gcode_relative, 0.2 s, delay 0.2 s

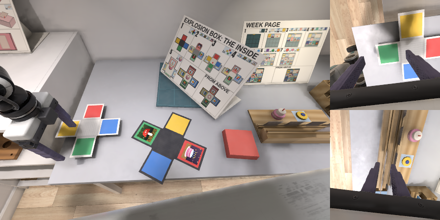R 280 -658 152, 14 -3 -99, 97 -17 15, 28. L 398 278 116, 0 0 -100, 99 -11 0, 108. Base. Head -10 54. Camera 142 -13 562, 58 -10 -81, -17 -99 0

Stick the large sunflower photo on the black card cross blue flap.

T1 G91 G1 X1.2 Y0.3 Z-7.2
